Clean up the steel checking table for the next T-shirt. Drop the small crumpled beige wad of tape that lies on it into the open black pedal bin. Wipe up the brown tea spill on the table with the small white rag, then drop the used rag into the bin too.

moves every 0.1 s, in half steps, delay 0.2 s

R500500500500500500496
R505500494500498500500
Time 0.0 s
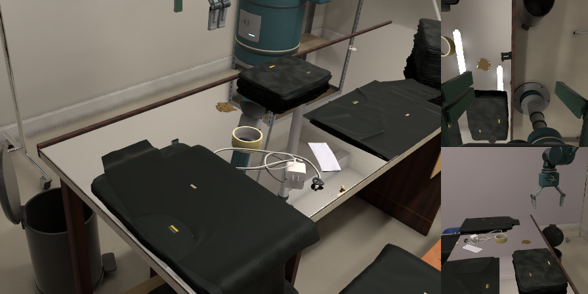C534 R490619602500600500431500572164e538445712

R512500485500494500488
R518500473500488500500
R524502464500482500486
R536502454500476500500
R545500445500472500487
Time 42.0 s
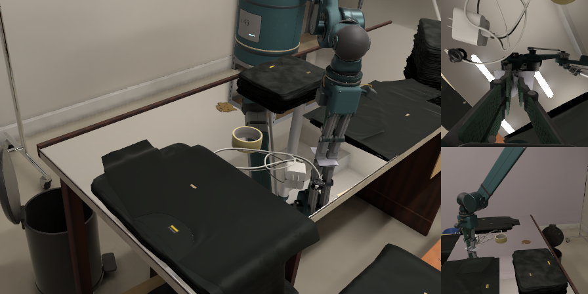C534 R584673517500600500486500599013e572501639

hold
R500508500500500500493
R500508500500500500493
R500508500500500500493
hold
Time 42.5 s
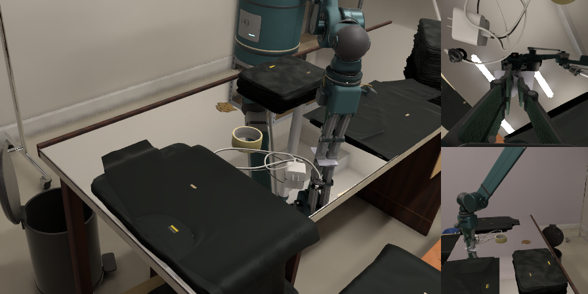C534 R584673517500600500486500599013e572501639

hold
hold
hold
hold
hold
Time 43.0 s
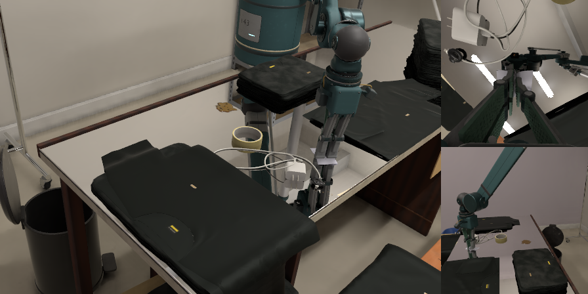C534 R584673517500600500486500599004e572501639

hold
hold
hold
hold
hold
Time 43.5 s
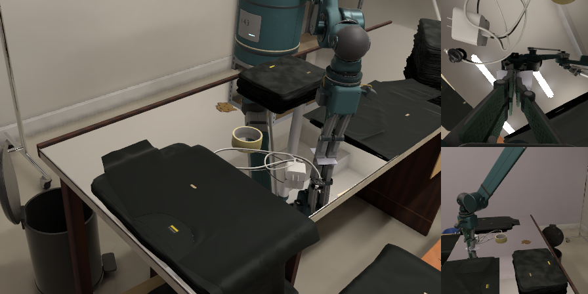C534 R584673517500600500486500599004e572501639

hold
hold
hold
hold
hold
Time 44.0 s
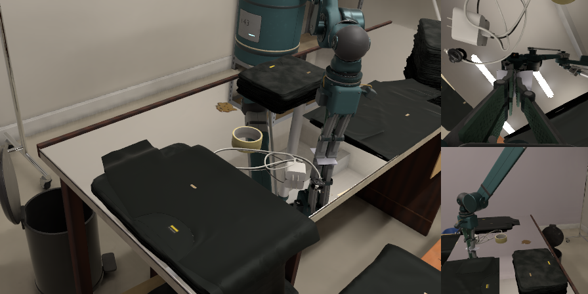C534 R584673517500600500486500599004e572501639

hold
hold
hold
hold
hold
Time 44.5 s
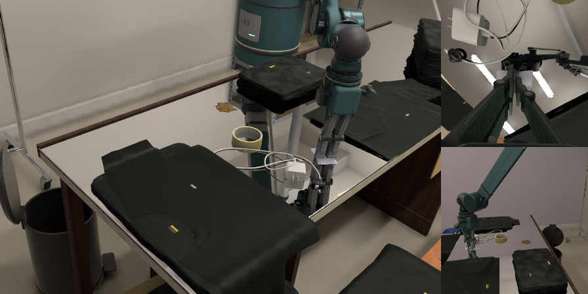C534 R584673517500600500486500599004e572501639

hold
hold
hold
hold
hold
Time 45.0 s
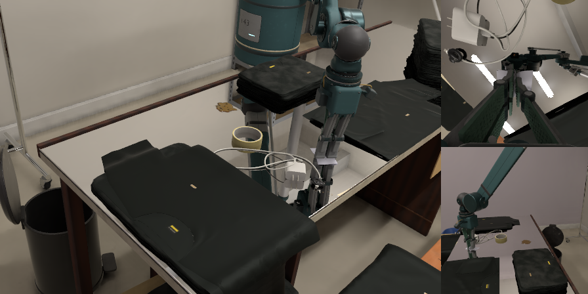C534 R584673517500600500486500599004e572501639

hold
hold
hold
hold
hold
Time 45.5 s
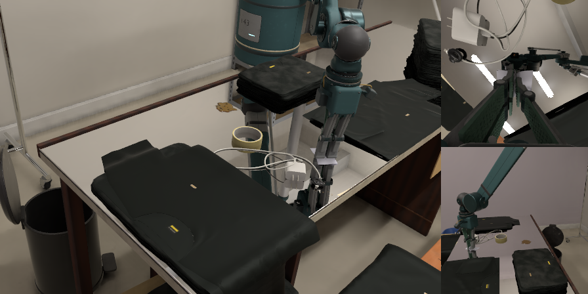C534 R584673517500600500486500599004e572501639

hold
hold
hold
hold
hold
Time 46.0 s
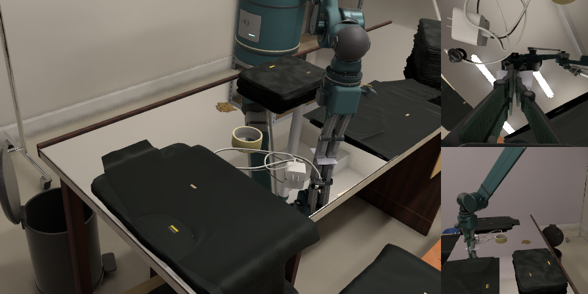C534 R584673517500600500486500599004e572501639

hold
hold
hold
hold
hold
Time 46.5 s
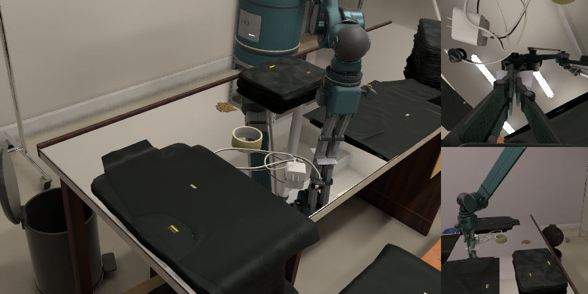C534 R584673517500600500486500599004e572501639

hold
hold
hold
hold
hold
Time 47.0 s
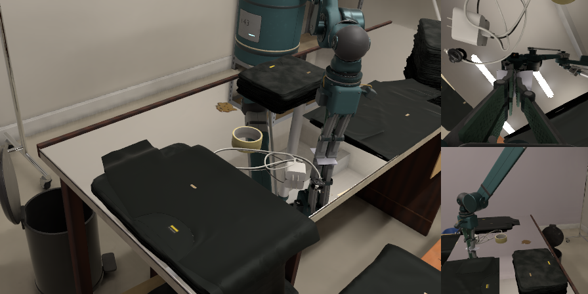C534 R584673517500600500486500599004e572501639

hold
hold
R502506499
hold
hold
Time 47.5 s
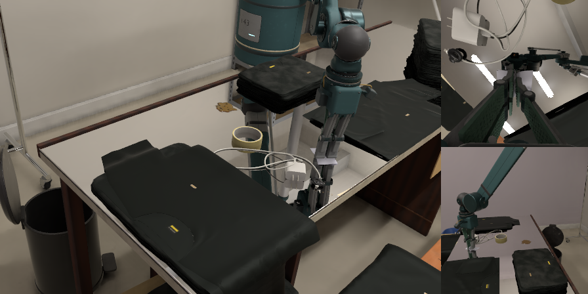C534 R584673517500600500486500599004e572501639

R500498500
R500486500
R498470501500500500495
R495460503500498500500
R487452513500494500500
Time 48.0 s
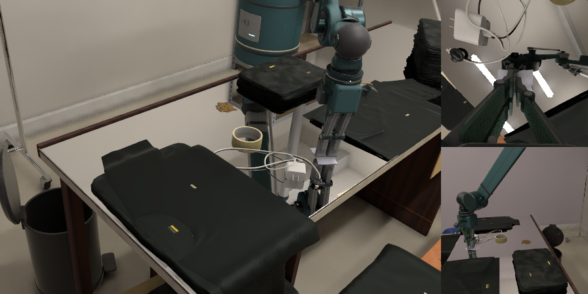C534 R584670517500600500486500599003e572499640

R476452526500492500500
R466462535500486500500
R458476538500482500500
R453482541502480499500
R454486543503480501500
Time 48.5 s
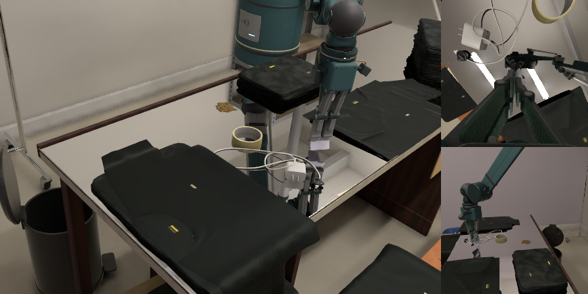C534 R577659524500600499476501597002e568488648

R452490543503480501500
R449492542503480501500
R447494543503480501500
R450500544502480503500
R450504544502480503500
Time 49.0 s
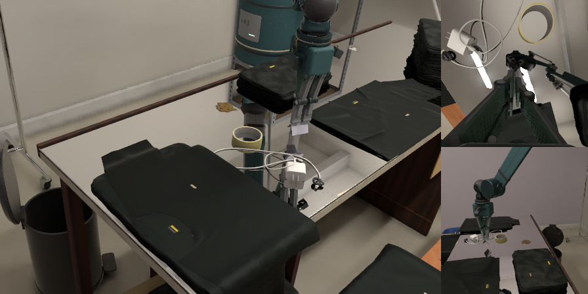C534 R563656536501600499457501590002e561480655

R452508543501482502500
R452510543503482501500
R454512543503482501500
R453516541503482501500
R454516539501484502500
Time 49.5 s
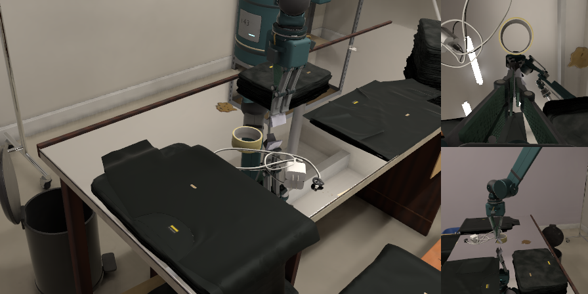C534 R549659549501600499441501581002e555476660

R459514535502486503500
R467512530502490503500
R477510523503492501500
R484508516503494501500
R491506508
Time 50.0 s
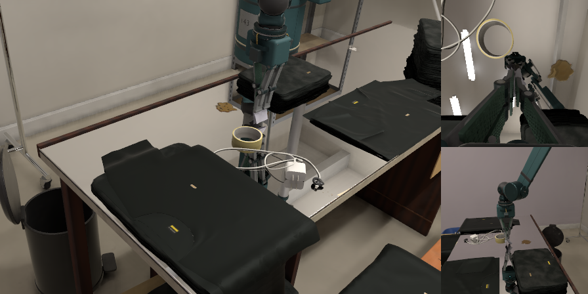C534 R539662558500600499432501573002e550475661

hold
hold
hold
hold
hold
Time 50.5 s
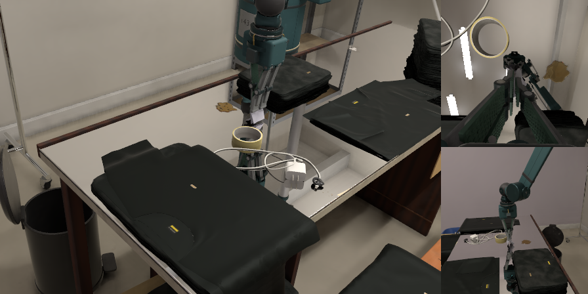C534 R538663559500600500431500572002e550475661

R500502500
R500506500
R498508501
R495510503
R492514503
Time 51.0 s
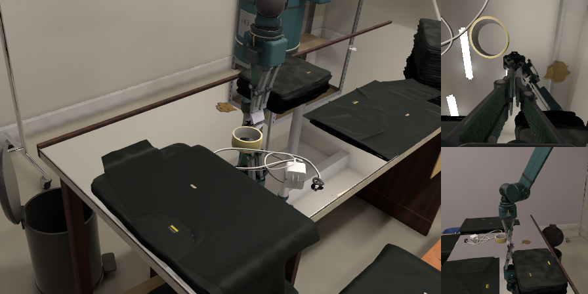C534 R538664559500600500431500572002e549476660

R491518504
R492518506
R493516507
R494514509
R492514510
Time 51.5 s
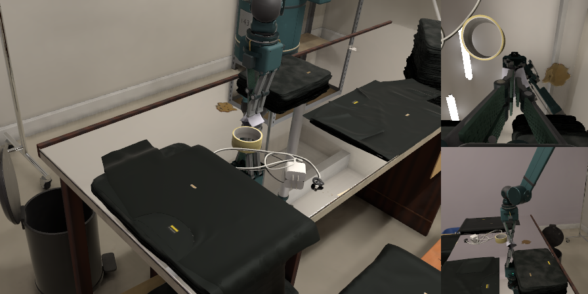C534 R536669560500600500431500572002e548478658

R491512511
R491510511
R488510511
R486512512
R486510512
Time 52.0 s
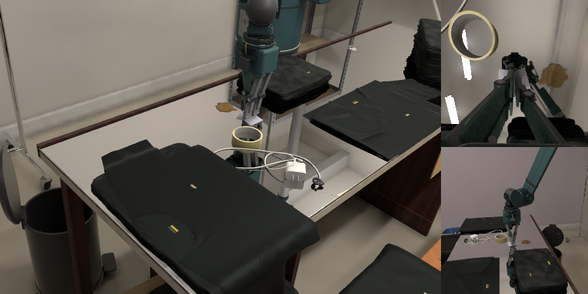C534 R533672563500600500431500572002e546479657

R487508513
R487506513
R487506513
R487508513
R486508515
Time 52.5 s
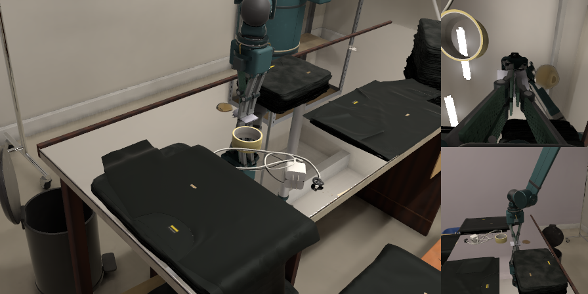C534 R530673567500600500431500572002e544478658

R486508515
R486508515
R486506515
R486506515
R487506513
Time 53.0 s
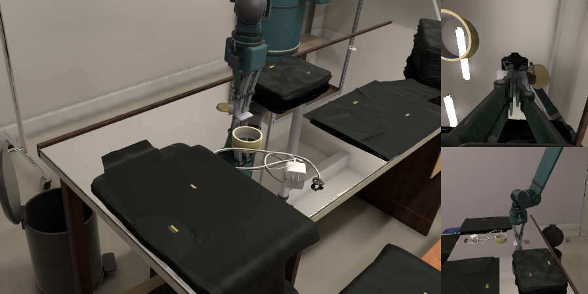C534 R526673571500600500431500572002e542477660

R487506513
R486506515
R484506516
R487504516
R487504516
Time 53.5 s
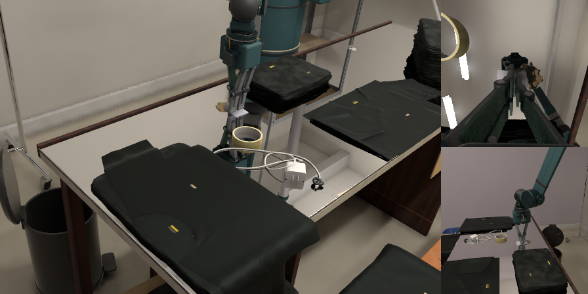C534 R522673575500600500431500572002e540476661

R486504515
R486504515
R487504513
R486504515
R485504517
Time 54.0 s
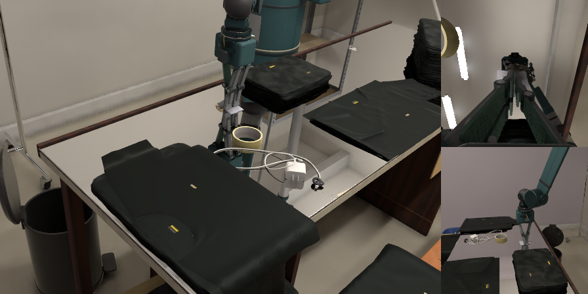C534 R519673579500600500431500572002e538475663

R485504517
R486504515
R486504512
R487504513
R487504513
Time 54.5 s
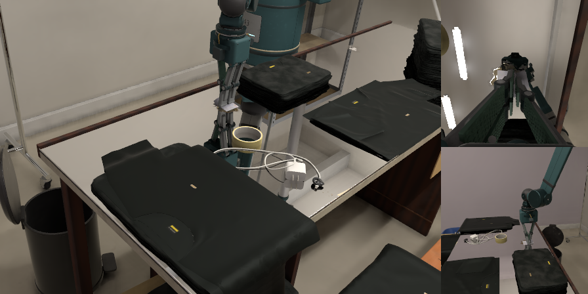C534 R515673583500600500431500572002e536474664

R486504515
R486504515
R486504515
R485504513
R486504512
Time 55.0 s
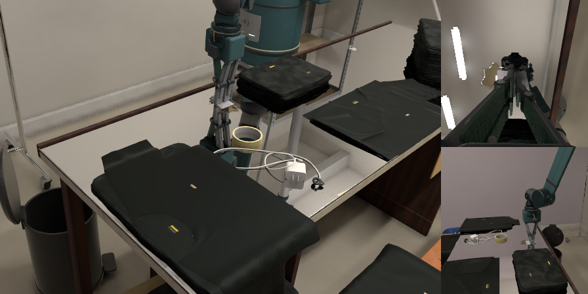C534 R511673586500600500431500572002e534473666

R489506512
R492506510
R495504506
hold
hold
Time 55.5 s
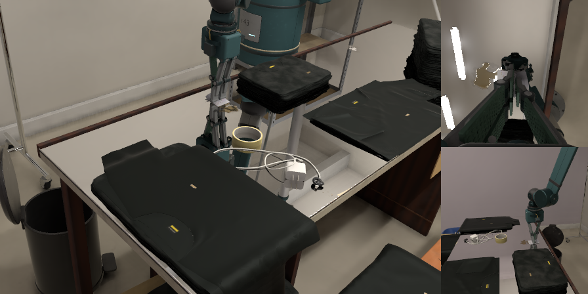C534 R509673589500600500431500572002e532473667

hold
R498504497
R497504495
R494504492
R493504490
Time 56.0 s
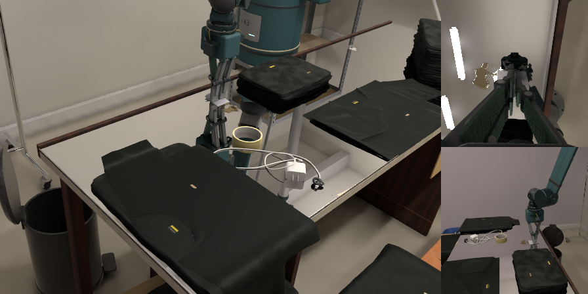C534 R509673589500600500431500572002e532473667

R491504487
R490504485
R491504487
R491504487
R494504485
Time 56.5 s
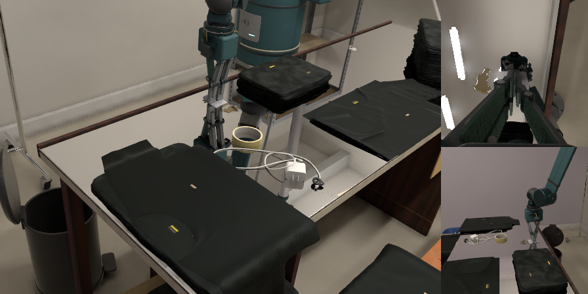C534 R506673586500600501431500572002e531474666

R500504483
R505504482
R509504484
R510504486
R511504488
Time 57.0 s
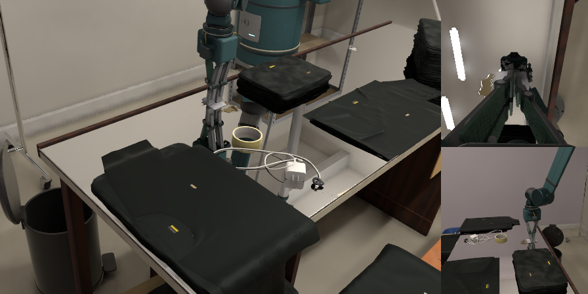C534 R507673582500600501431499572002e531475664

R511504488
R511504488
R511504488
R513504487
R514506485
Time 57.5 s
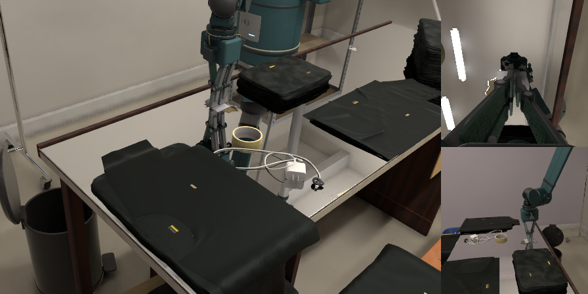C534 R509673579500600501431499572002e533476663

R513506484
R514506485
R513506487
R513506487
R513506487
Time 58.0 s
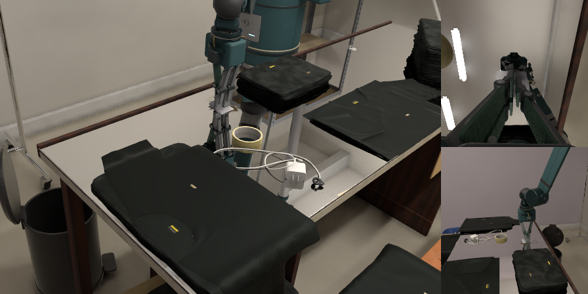C534 R513673576499600501431499572002e535477662

R513506487
R512506485
R513506487
R513508487
R511506488
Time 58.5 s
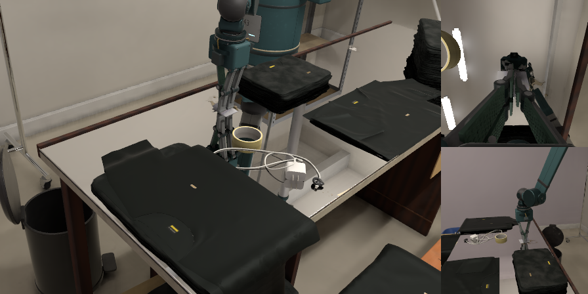C534 R516673573500600501431499572002e537478660

R513506487
R513506487
R513504487
R513504487
R514504485
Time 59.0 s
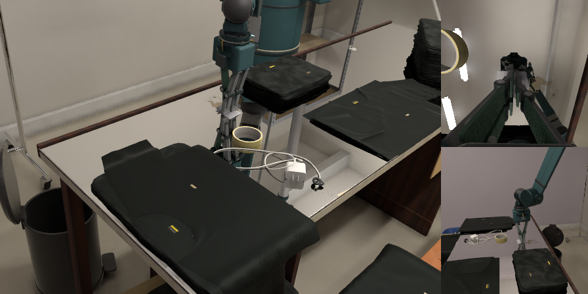C534 R518673570500600501431499572002e538478659

R515504487
R515504490
R515504494
R517504496
R518504498
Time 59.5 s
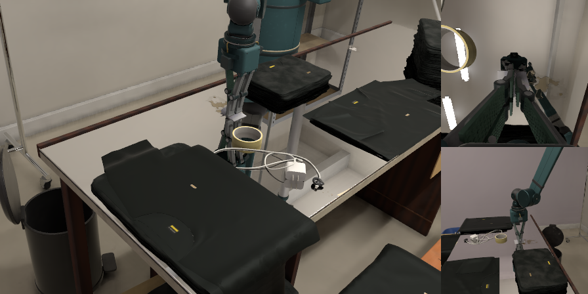C534 R522673567500600501431499572002e540479658

R516504502
R513506508
R508506512
R503504515
R500504517
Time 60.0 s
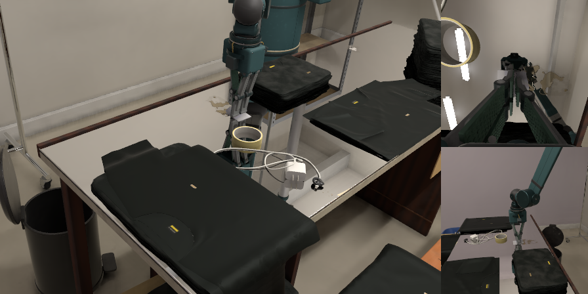C534 R525673568499600500431500572002e542478659

R498504518
R497504517
R496504515
R492504513
R491506511
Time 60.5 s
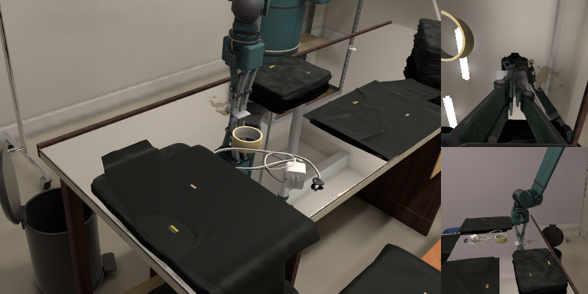C534 R525673573500600500431500572002e541477660

R490506510
R489506512
R489506512
R489506512
R489506512
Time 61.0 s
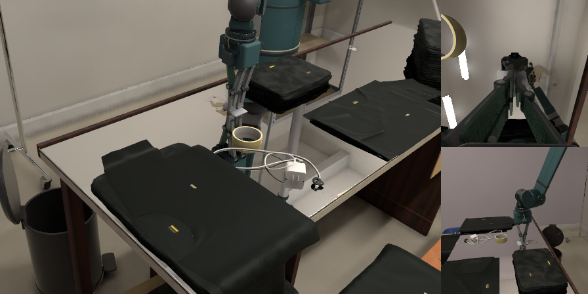C534 R522673576500600500431500572002e540476662

R489504512
R489504512
R489504512
R487506513
R487506513
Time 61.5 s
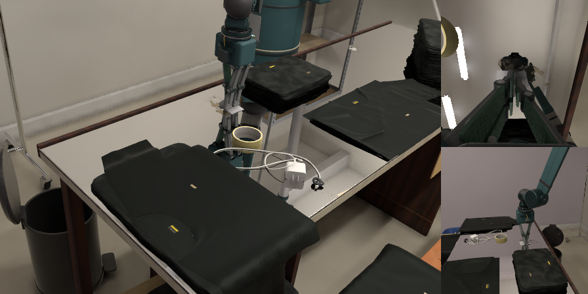C534 R519673579500600500431500572002e538475663

R489508512
R488506511
R486506512
R486506512
R488506511
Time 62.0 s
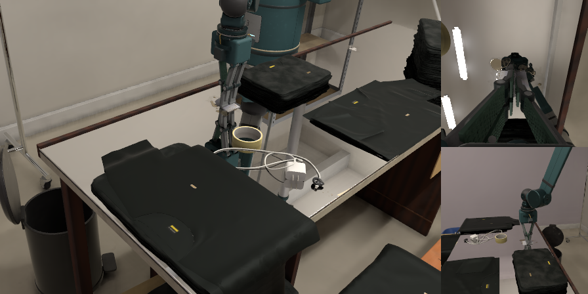C534 R516673582500600500431500572002e536474664

R486506512
R487506513
R487506513
R489506512
R489504512
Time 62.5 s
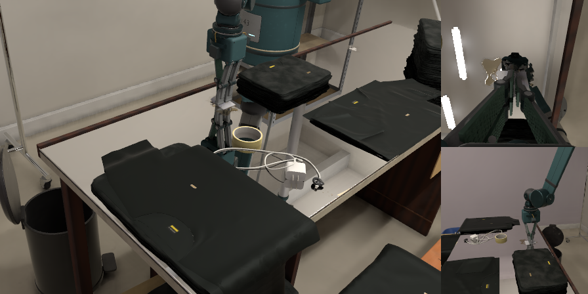C534 R513673585500600500431500572002e534474665

R489504512
R488504511
R488504511
R488504511
R487504509
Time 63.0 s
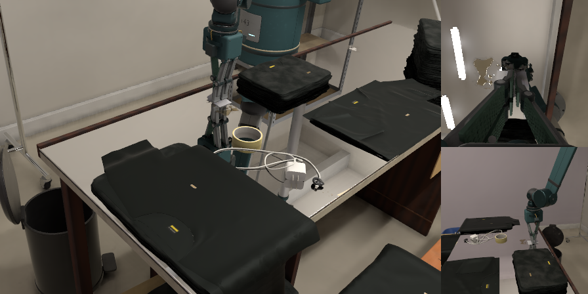C534 R510673589500600500431500572002e532473667

R488504508
R490506507
R493506505
R494506502
hold
